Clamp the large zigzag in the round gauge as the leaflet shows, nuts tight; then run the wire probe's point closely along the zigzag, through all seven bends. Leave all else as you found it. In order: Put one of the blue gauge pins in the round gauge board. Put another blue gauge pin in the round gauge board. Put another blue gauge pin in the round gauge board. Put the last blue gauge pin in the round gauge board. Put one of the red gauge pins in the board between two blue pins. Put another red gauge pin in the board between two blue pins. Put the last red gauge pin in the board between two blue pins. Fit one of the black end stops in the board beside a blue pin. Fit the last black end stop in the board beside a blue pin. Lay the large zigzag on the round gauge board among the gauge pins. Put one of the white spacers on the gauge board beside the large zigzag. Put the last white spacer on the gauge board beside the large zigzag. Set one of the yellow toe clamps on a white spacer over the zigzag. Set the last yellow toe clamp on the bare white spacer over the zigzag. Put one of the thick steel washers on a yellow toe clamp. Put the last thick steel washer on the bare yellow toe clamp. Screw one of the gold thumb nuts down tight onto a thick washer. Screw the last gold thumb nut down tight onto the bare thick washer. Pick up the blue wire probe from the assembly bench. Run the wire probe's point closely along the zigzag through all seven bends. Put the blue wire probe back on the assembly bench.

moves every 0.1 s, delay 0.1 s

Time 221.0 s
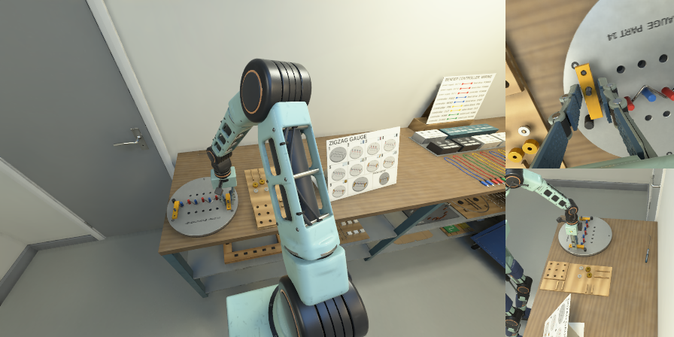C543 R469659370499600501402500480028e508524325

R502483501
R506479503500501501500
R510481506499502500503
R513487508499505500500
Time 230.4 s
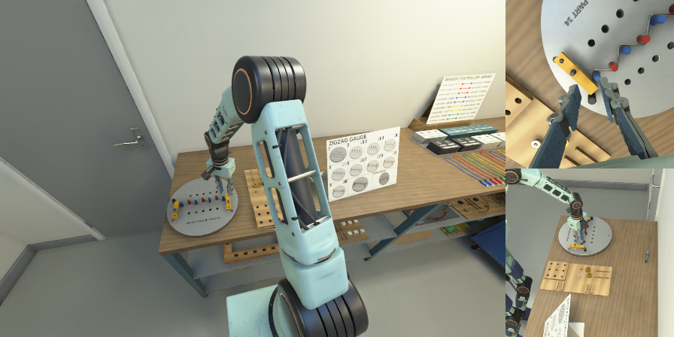C543 R469650378498600501405498531031e507522322

R550500517
R549500517500501499500
R550500517
R550500517
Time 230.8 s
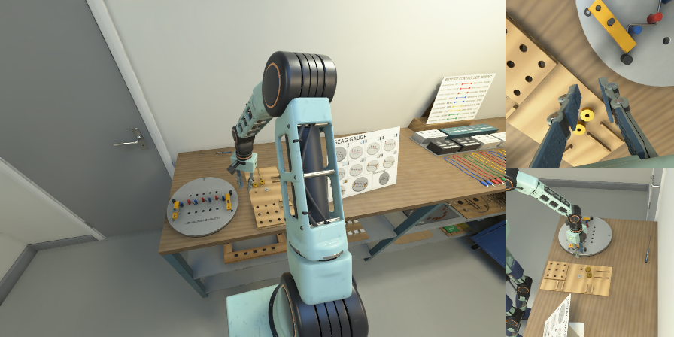C543 R492650386499600501405499531031e518522325

R547502516
R537511513
R527519509
R514521505
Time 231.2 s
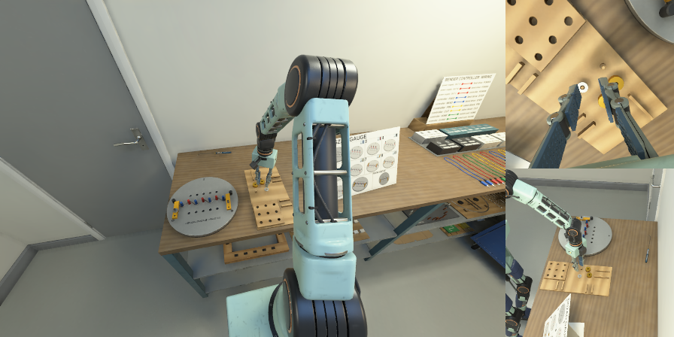C543 R512652393499600501405499532031e527524329

R504517501
R500510500
hold
hold
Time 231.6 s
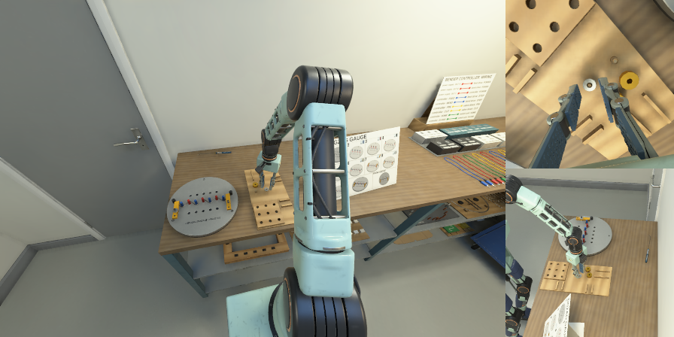C543 R516659394499600501405499532031e528528332

hold
R500504499
R500508499
R500509499
R500508500
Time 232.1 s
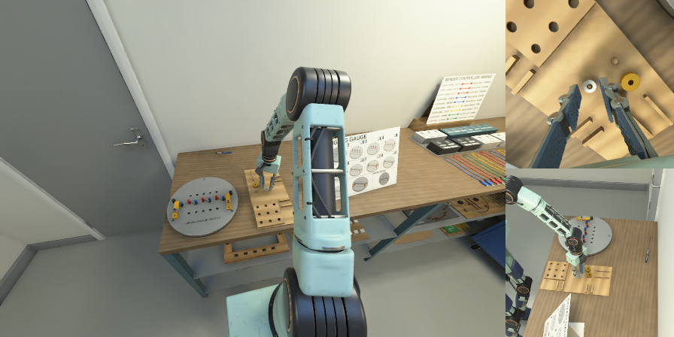C543 R515661394499600501405499532031e528529333

R500505500
R500502500
hold
R500500500500500500478
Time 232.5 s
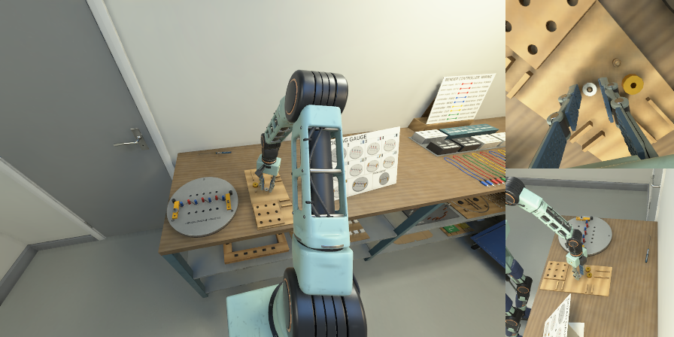C543 R515663394499600501405499532031e528530334

hold
hold
hold
hold
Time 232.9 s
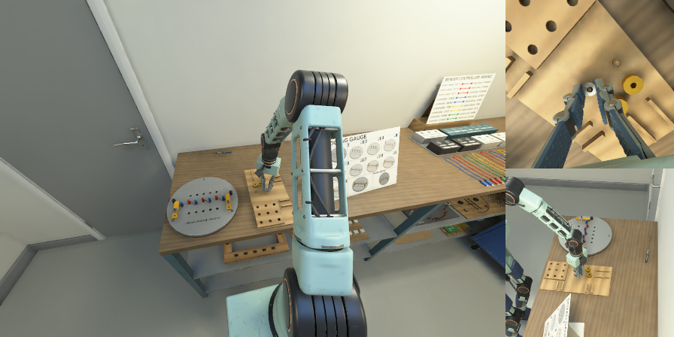C543 R515663394499600501405499532018e528530334

hold
R500496500
R500488500
R498479499
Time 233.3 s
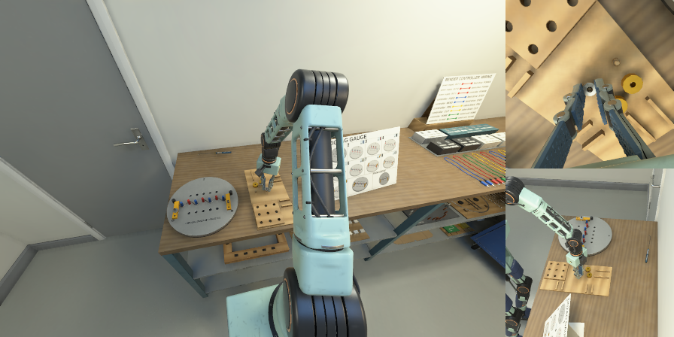C543 R515662394499600501405499532018e528530334

R494470497
R485471492499500500500
R474479487
R465489482
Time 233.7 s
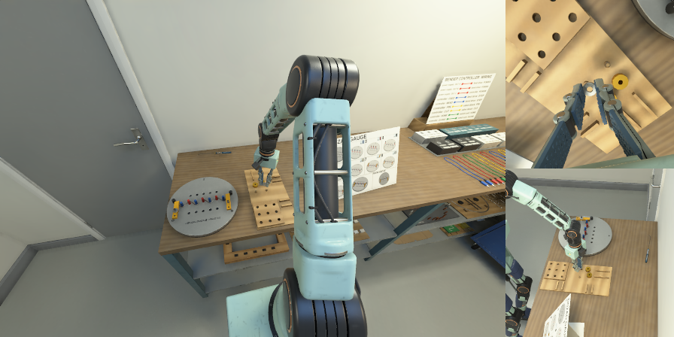C543 R511650392499600501405499532018e527523328

R460497478e485492490
R456499477500499500500
R456500478
R457500478
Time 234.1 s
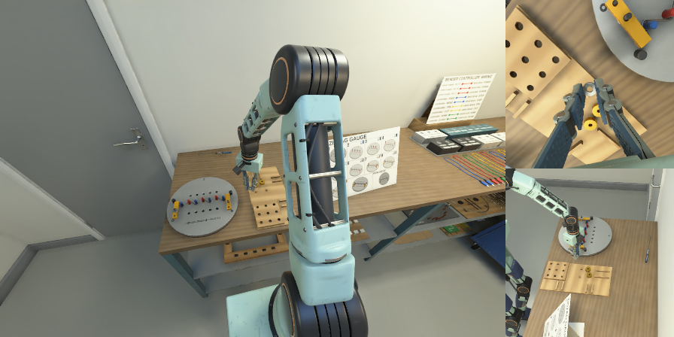C543 R490649381500600501405499531018e517519322

R457501477
R460501479499499501500
R466502483
R476506488
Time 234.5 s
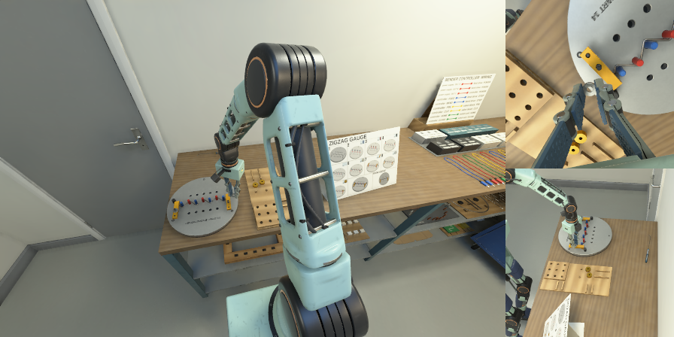C543 R473649371499600500405499530018e509518319

R488510493
R495509497
R499504500
R500501500
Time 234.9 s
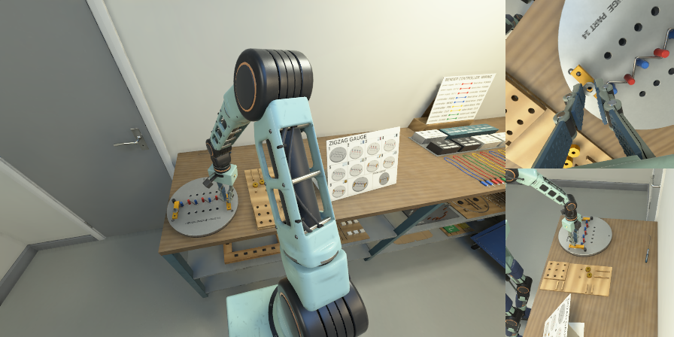C543 R470652369499600500405499530018e507520319

hold
hold
R500501500
R500503500
R501504500
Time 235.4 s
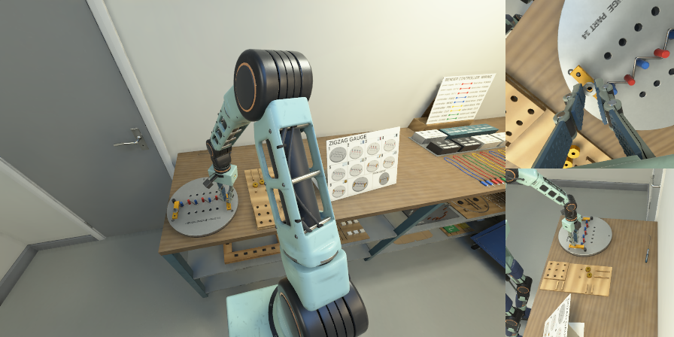C543 R470653369499600500405499530018e506520320

R501505500501500500500
R500505500
R500504500
R500504500
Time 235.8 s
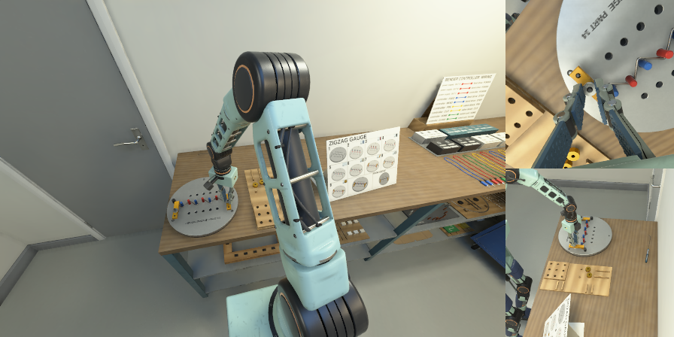C543 R470655369499600501405499530018e506521320

R500504500
R500505500
R500505500
R500503500500500500510
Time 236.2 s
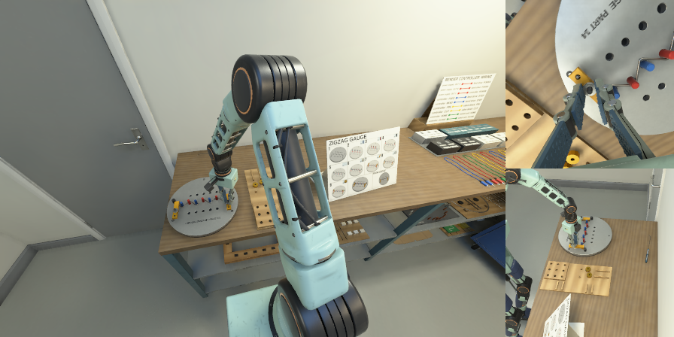C543 R470657369499600501405499530018e505522321

R500501500
hold
R500500500
hold
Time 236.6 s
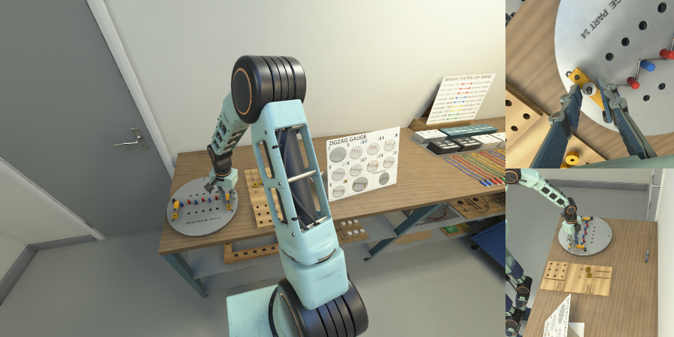C543 R470657369499600501405499530028e505522322

hold
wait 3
R502491502
R504483504
R506484506500497500500
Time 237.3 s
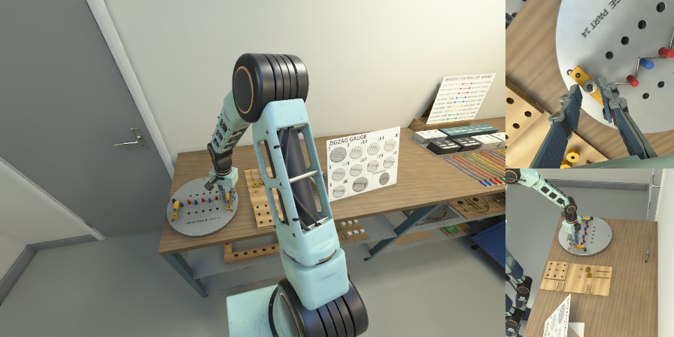C543 R470655370499600501405499530028e506521321

R508490507500492499511
R507494508500482500500
R507496508500472500500
R512499511500464500500
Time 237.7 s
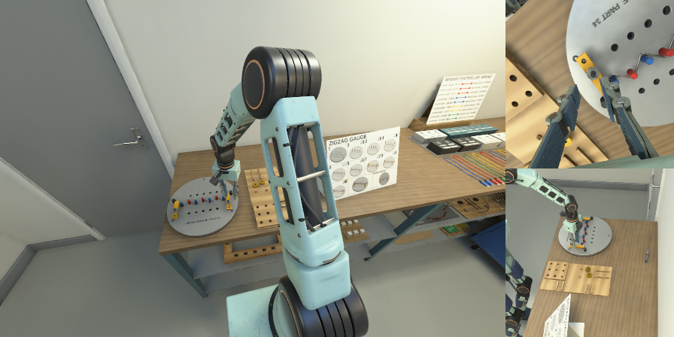C543 R473650373499600501401499510039e510519320

R515500515500460500500
R517500517500459500500
R518500518500458500500
R519500518500459500500
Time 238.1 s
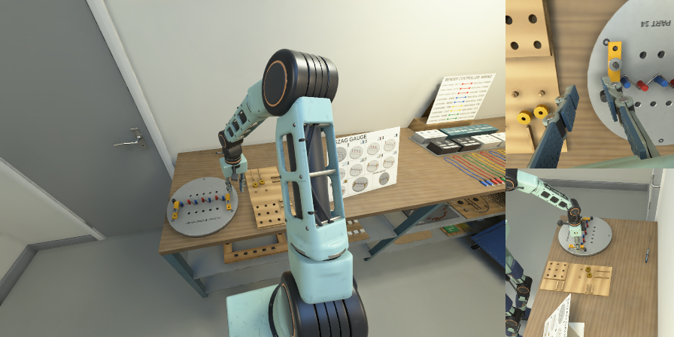C543 R480650380499600501412499452039e517522325

R519500519500458499500
R518500519500458499500
R518501518500458500500
R519500518500458500500
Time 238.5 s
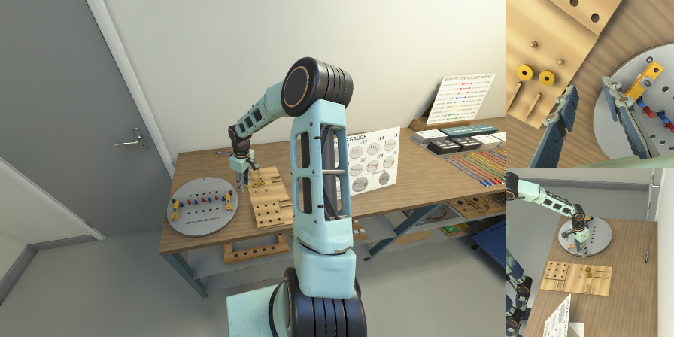C543 R488650388500600501458500409039e527526330

R519500518500458500500e526513510
R516501516500459500500
R515501515500460500500
R511501511500464500500
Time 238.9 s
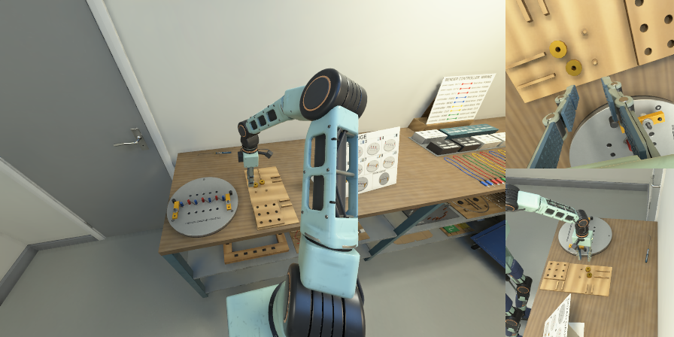C543 R496650396499600501521501402039e537532335

R508503507500470500500
R508509508501481500500
R509514509501492500500
R507517506
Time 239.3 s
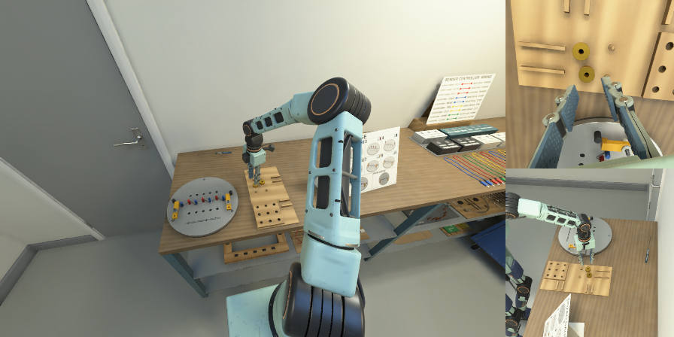C543 R500652400499600501555501416039e543536338

R503516503500500500500
R500510501
hold
hold
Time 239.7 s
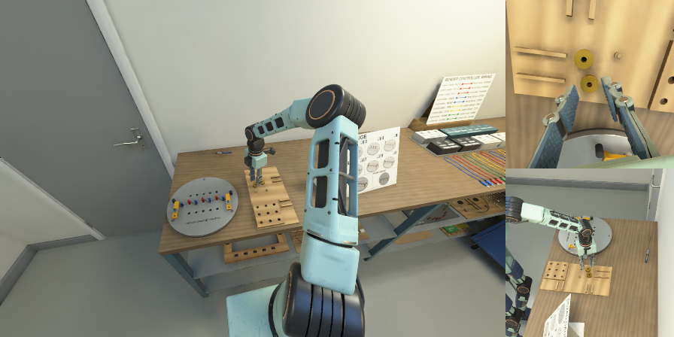C543 R502658401499600501556501417039e543540340

R501506500
R501513501
R500515501
R499512500500500500478
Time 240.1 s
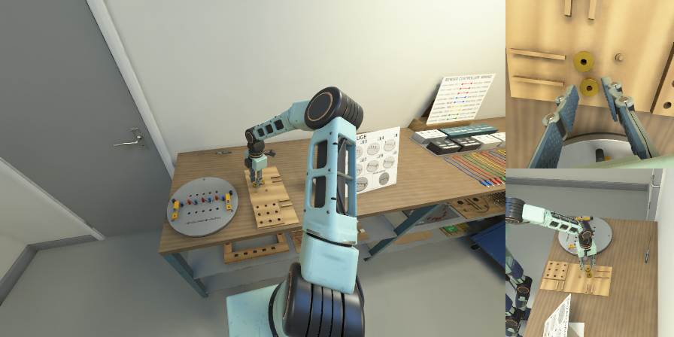C543 R502661402499600501556501417039e543542341

R499507500
hold
hold
hold
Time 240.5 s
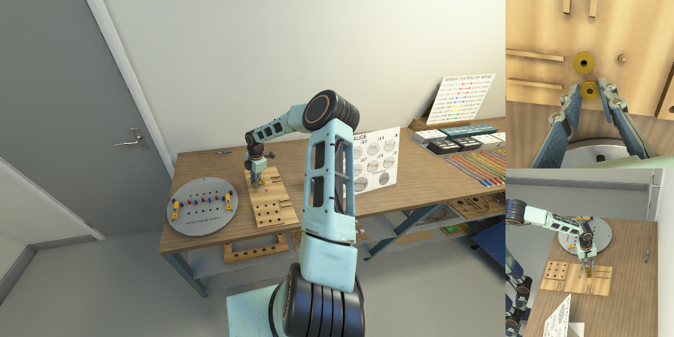C543 R502664402499600501556501417027e543544342

hold
R500499500
R500491500
R500481499
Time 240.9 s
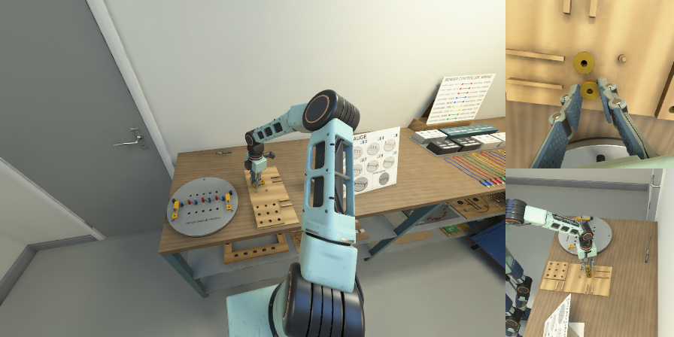C543 R502664402499600501556501417027e543543342

R496470497
R492465496
R489473495500498500500
R487485494500494500500
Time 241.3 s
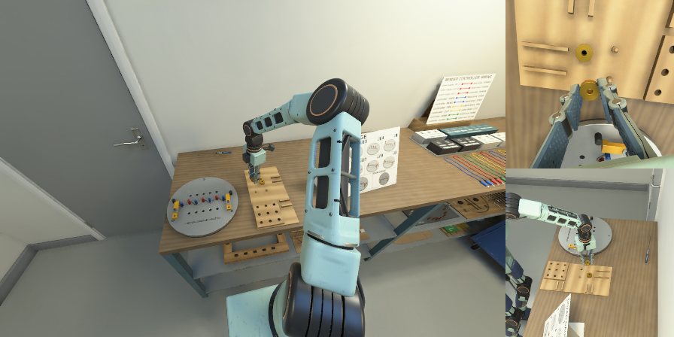C543 R499651400499600502556502417027e543537338

R485493493499487500500e500500500
R482496492499480500500
R474499488500474500500
R463500483500470500500
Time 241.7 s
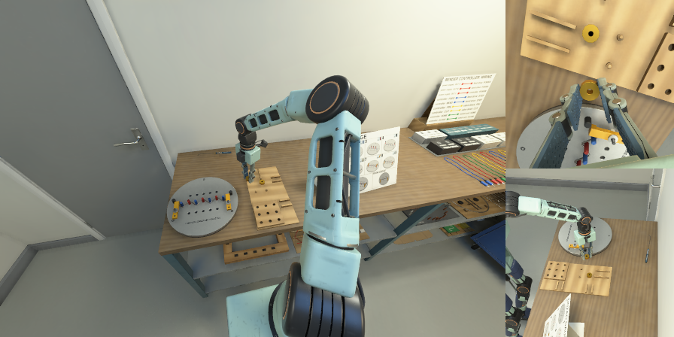C543 R490647396499600501578501437027e541535337

R455500479500468500500
R453500478500466500500
R452500477500465500500
R452500477500465501500
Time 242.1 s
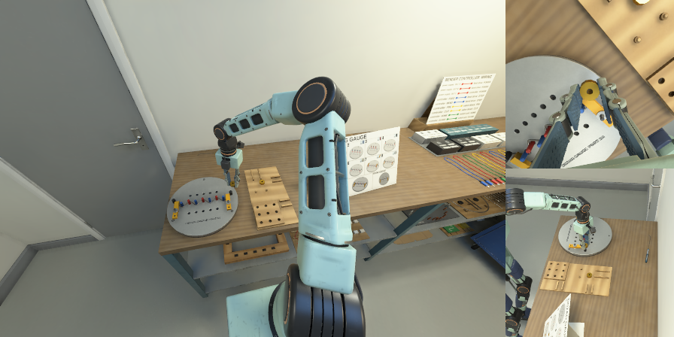C543 R472647387500600501597501478027e535537339

R452500477499465501500
R452500477500465501500e478513509
R452500477500465500500e476514508
R451500477500465500500
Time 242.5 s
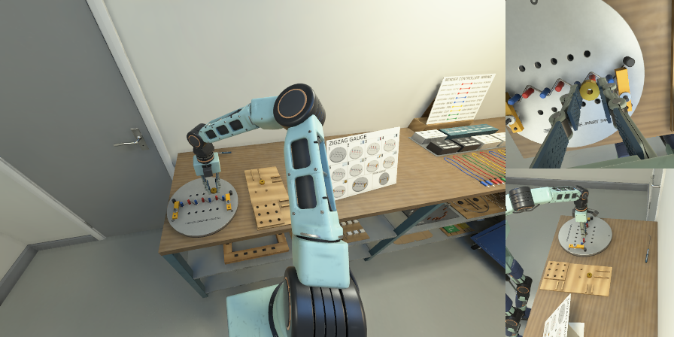C543 R451648377499600501595501531027e525541342

R451500477500465501500
R452500477500465501500
R454500478500466501500
R455500479500467501500
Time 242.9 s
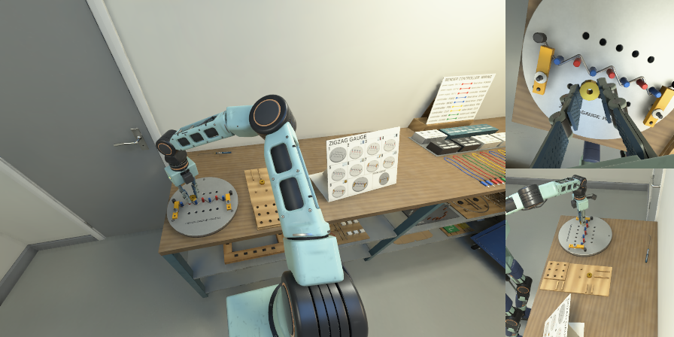C543 R430647366499600500566500576027e512547344

R465500483500474500500
R476500488501481500500
R484500493500486501500
R490502496500491501500
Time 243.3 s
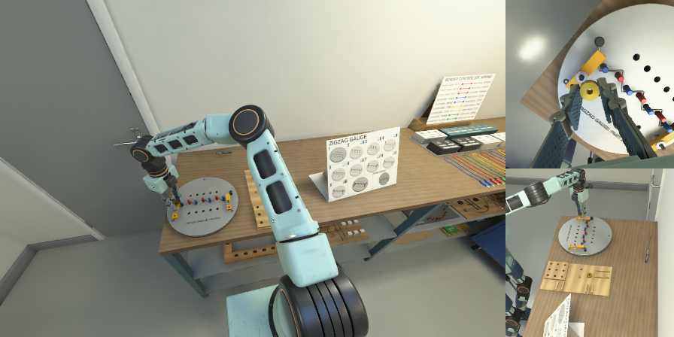C543 R416647359499600501534500594027e499553344

R494508497
R495511497500499500500e495509502
R497508499
hold
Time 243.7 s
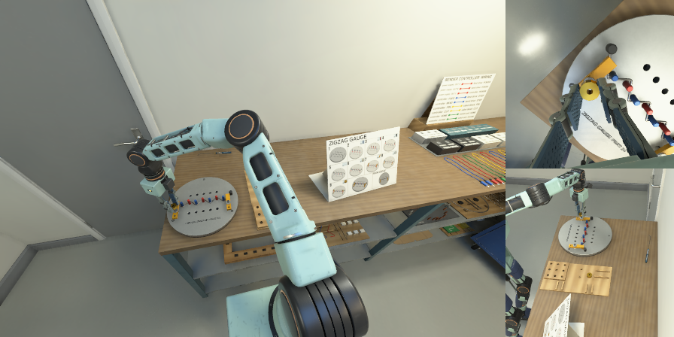C543 R413651358499600500528500596027e497556344

hold
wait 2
R500500500
R501501500
R501503500
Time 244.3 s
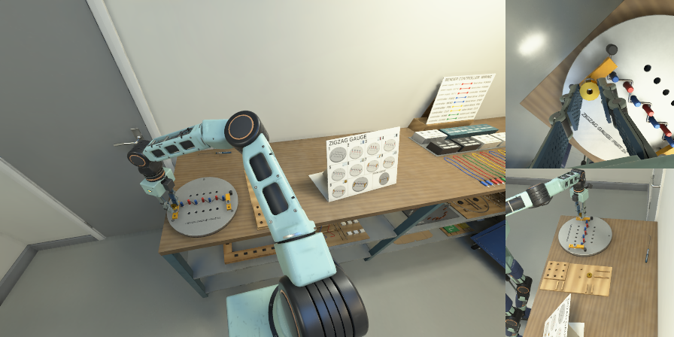C543 R413651358499600500528500596027e497556344

R500505500
R500506500
R500505500
hold
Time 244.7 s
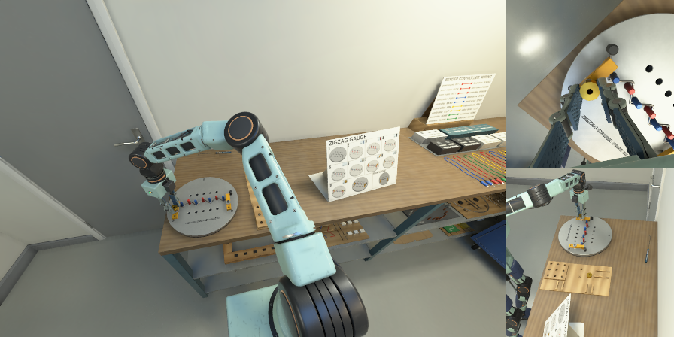C543 R413653358499600500528500596027e496557344

hold
hold
R500501500500511500500
R500501500500524500500
R500501500500538500500
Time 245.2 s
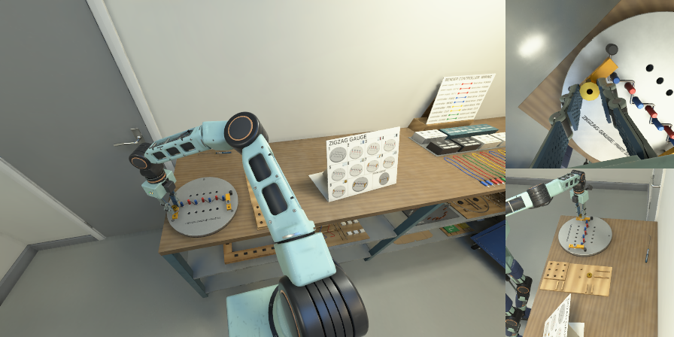C543 R413654358499600500534500594026e496557344

R500501500500549500500e496492495
R500500500500553500500
R500500500500555500500
R501500501500554500500
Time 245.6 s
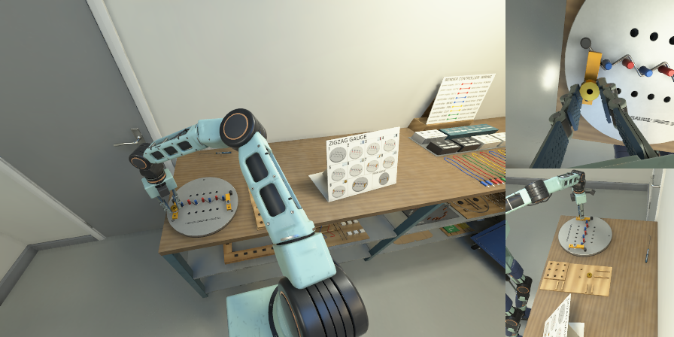C543 R413654358499600500586501551026e494553342

R501500501500555500500
R501500501500555500500e494491492
R501500501500554500500
R501500501500555500500
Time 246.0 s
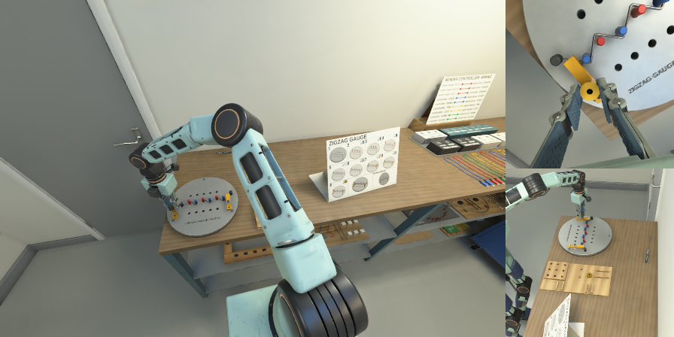C543 R413654358499600500596501470026e491548338

R501499501501555500500
R501499501501554500500
R501499502500555500500e493492490
R501499502500554500500
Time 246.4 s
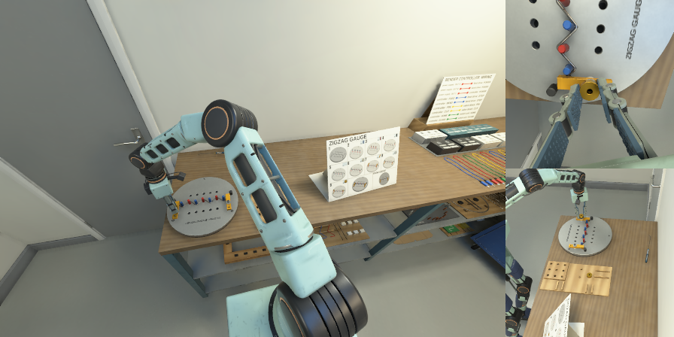C543 R413654358498600500542501409026e487544333

R501499502501555500500
R501499502500555500500
R501498502500556500500
R501498502501554500500
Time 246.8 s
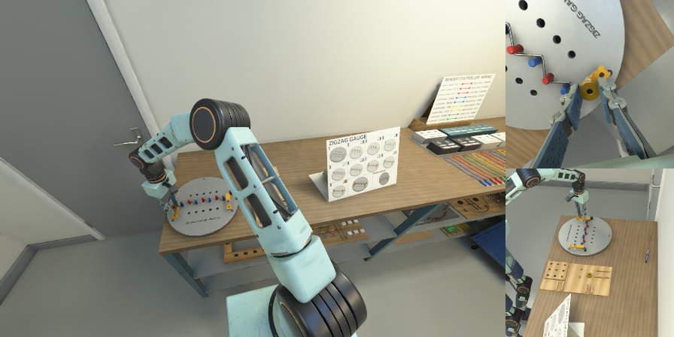C543 R413654358498600500461499408026e484540328

R501498502500555500500e492494490
R501498502500555500500
R501498503501554500500
R501497503500555500500
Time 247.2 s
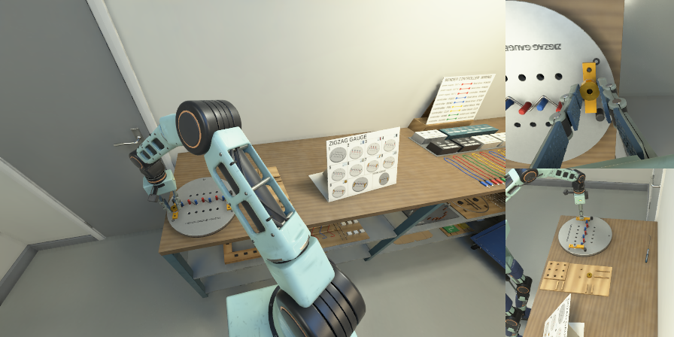C543 R413654358499600500406499467026e479538322

R501497503500555500500
R501497503501554500500
R501497503501554500500
R501496503501555500500
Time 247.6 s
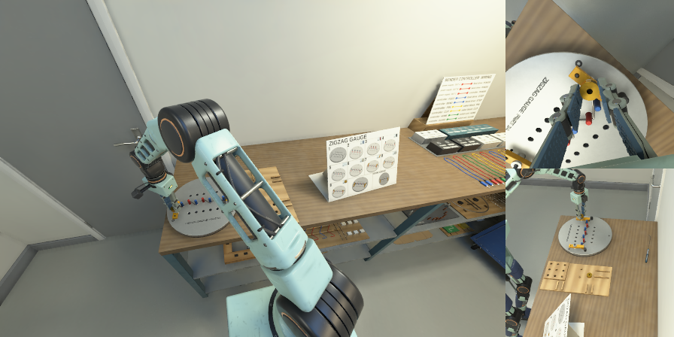C543 R413655358499600499412499548026e475537317

R501496503501555500500e492498488
R501496504501555500500
R501496504501554500500
R501495504501554500500
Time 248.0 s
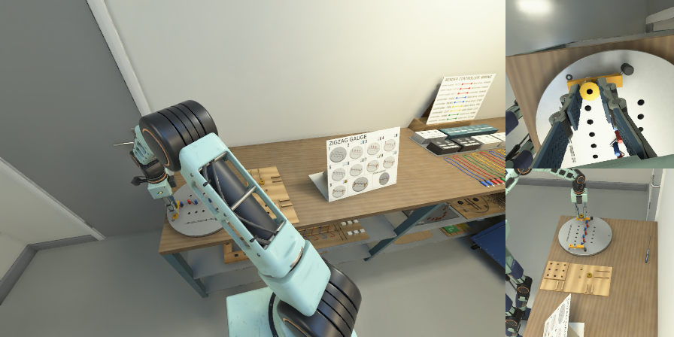C543 R413655357499600499486500599026e469536310

R501495504501553500500
R501495504501543500500
R501495504501533500500e490502486
R501495505501528500500e484505480
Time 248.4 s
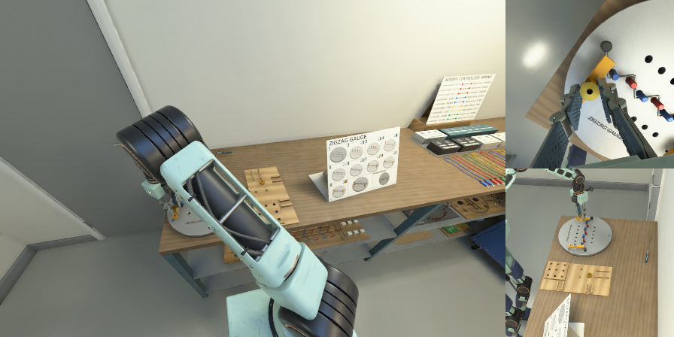C543 R413655357499600500550501587026e466537306

R501495505501527500500e474512469
R501494505501526500500e466522459
R501493505502523500512e465530457
R499492505502514500500e475526469
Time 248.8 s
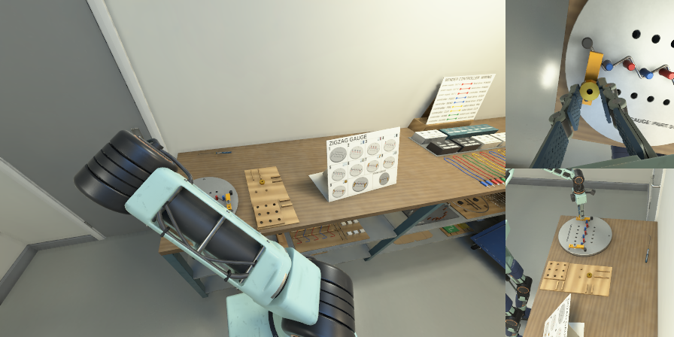C543 R413655357499600498581502559027e456543293

R499492505502506500500e488514484
hold
R500500499
hold
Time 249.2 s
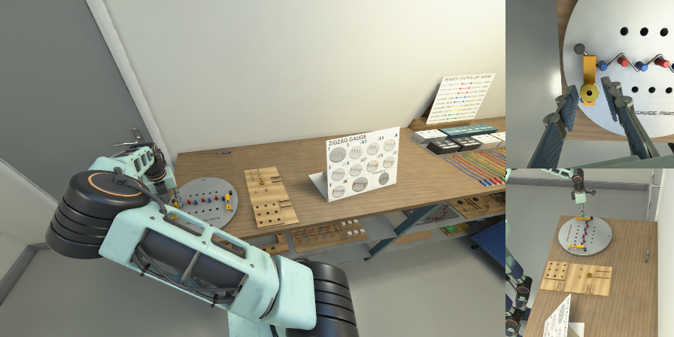C543 R413653358498600500588502547039e449550285

hold
hold
hold
hold
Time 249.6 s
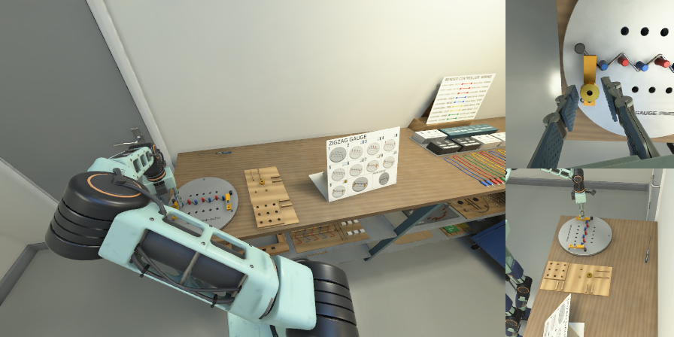C543 R413654358499600500588501547039e449550285

hold
R501500500500489500500
R501500500501476500500
R500500500501462499500
R500501499500451499500
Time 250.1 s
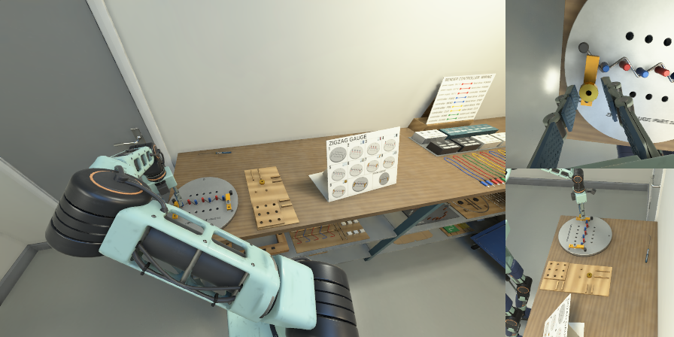C543 R413654358499600501579501562039e450548285

R500501500500447499500
R501500500500446499500e507492509
R501500500500446499500
R500500500500445500500
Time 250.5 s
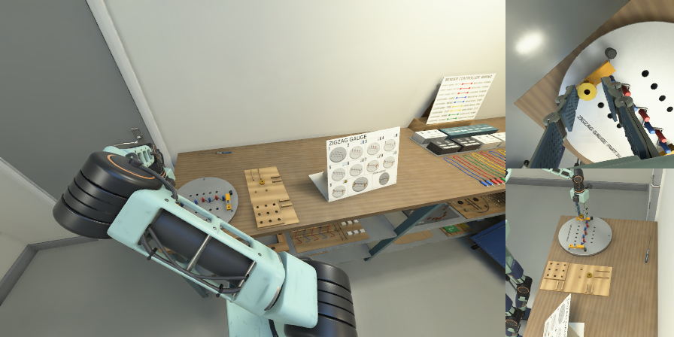C543 R413654358499600500512500599039e453545289

R500500500500446500500
R501500500500446499500
R500500500500446499500
R500500500500446500500e509495510
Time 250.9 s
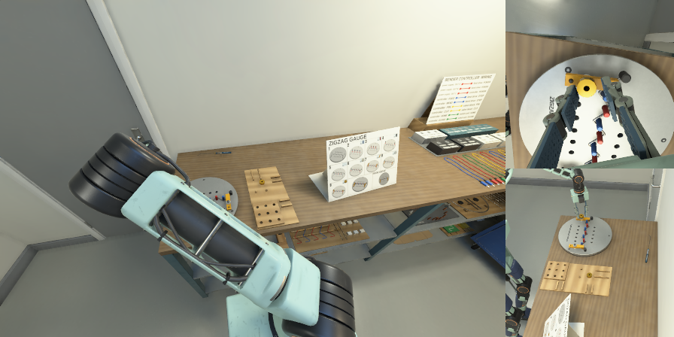C543 R413654358499600500434499575039e457541295

R500500500500446500500
R500500500500445499500
R500501500500446499500
R500501500500446500500
